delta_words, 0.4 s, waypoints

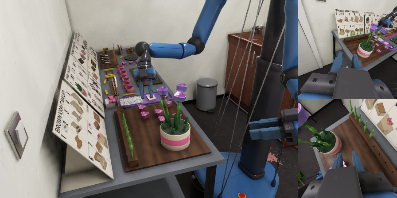R -40 475 905, 4 79 -61, -99 12 9, 30. L 277 403 517, -88 34 33, 35 0 94, 30. Base. Camera 660, -3 48 88, 100 6 0

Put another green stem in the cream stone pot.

R left 90 down 46 near 47 tipaway 4 cw 23 tipleft 6 L right 0 B500500500
